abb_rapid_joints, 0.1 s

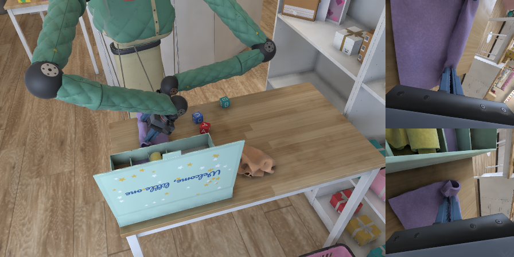R joints 79 26 -122 110 -106 102 102, 545 -160 29, -11 -68 -73, -11 -72 69, 6. L joints 44 33 -92 123 50 -46 79, 401 -133 31, -11 -68 -73, -12 -72 69, 4. Torso joints 836. Base. Camera 1493 -332 962, -68 27 -68, 41 91 -4
T_ROB_R: MoveAbsJ [78.7,25.6,-122.3,110.2,-106.2,102.3,102.1], vmax, fine, tool0;
T_ROB_R: g_MoveTo 5.8;
T_ROB_L: MoveAbsJ [43.8,32.8,-91.6,122.8,50.0,-46.4,78.8], vmax, fine, tool0;
T_ROB_L: g_MoveTo 3.5;
Set_torso [835.6];
Set_base [0.0,0.0,0.0];

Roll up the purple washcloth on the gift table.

T_ROB_R: MoveAbsJ [79.3,30.8,-120.8,114.3,-109.6,96.1,100.4], vmax, fine, tool0;
T_ROB_R: g_MoveTo 7.3;
T_ROB_L: MoveAbsJ [45.8,28.7,-92.2,123.3,47.3,-57.6,84.7], vmax, fine, tool0;
T_ROB_L: g_MoveTo 0.0;
Set_base [0.0,0.2,0.1];
